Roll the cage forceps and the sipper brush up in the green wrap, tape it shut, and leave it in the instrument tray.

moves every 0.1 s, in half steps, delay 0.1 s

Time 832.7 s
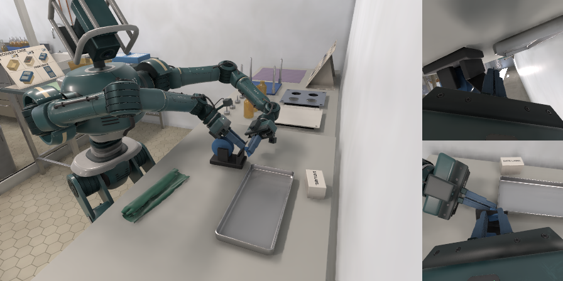C529 R525621457572564473484477404022e443559416 L529626454451535420562450440001e515580556

hold
hold
R500500500500500500497
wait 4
R500500500500500500497
hold
hold
hold
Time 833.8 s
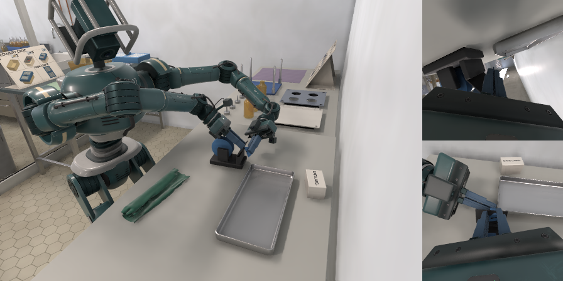C529 R524621457572564473484477404017e443559416 L529626454451535420562450440001e515580556

R501502501500500500497
hold
hold
hold
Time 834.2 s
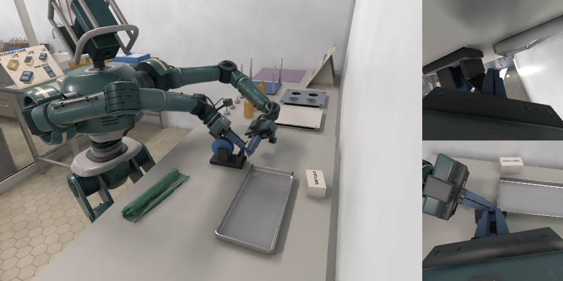C529 R525621457571564472483477404015e443559416 L529626454451535420562450440001e515580556

hold
hold
R500500503501500501504
R498500504
R497498503
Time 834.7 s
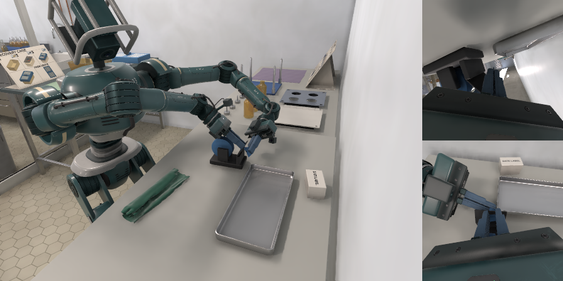C529 R525621457571565472483477404019e443559416 L529626454451535420562450440001e515580556

hold
hold
R500500500500500500505
hold
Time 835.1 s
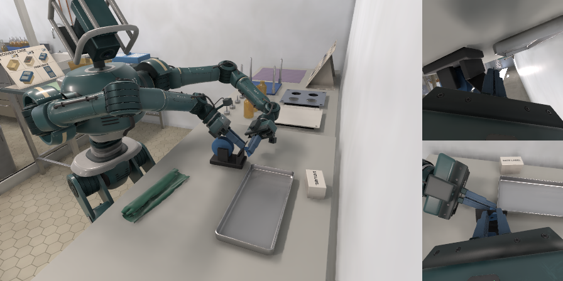C529 R524621457571565473483477404023e443559416 L529626454451535420562450440001e515580556

R500500500500500500504
hold
R500500500500500500504
hold
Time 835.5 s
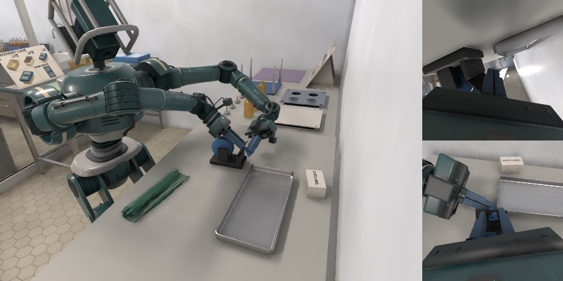C529 R524621457571565473483477404031e443559416 L529626454451535420562450440001e515580556

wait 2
R497496500
R492492500
R487488498
R489488497501498499500
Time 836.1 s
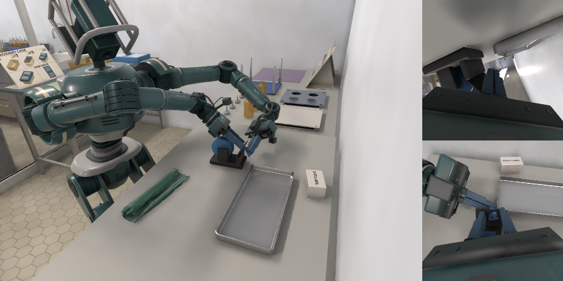C529 R523619457571565473484477404032e442557415 L529626454451535420562450440001e515580556

R493492495512496495500
R495496494523492490500
R495500491529490487500e477508445
R496498490529490487500e476512444 Le501494499
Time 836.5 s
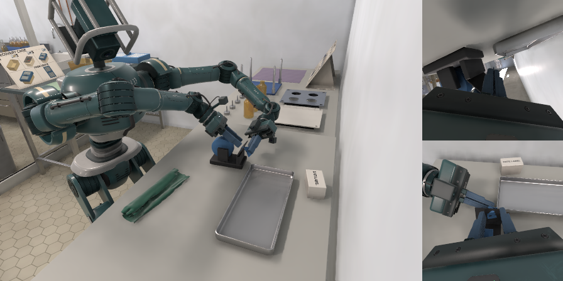C529 R521618456576563485487491401032e439558407 L529627454451535420562450440001e515581556

R498498491529490487500
R498496491529490487500
R496498493527490489500
R496496493529490487500
